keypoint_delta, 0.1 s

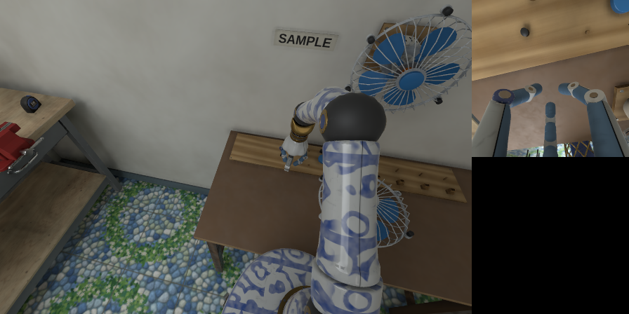R 215 693 522, -1 100 -2, 55 -1 -83, 32, tips 0 -24 147, 21 12 146, -20 12 147. Base. Camera 1548, 0 78 62, 100 0 0

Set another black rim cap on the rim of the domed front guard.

R494526551503500504502501503t500500500i500501500m500500500 B500500500
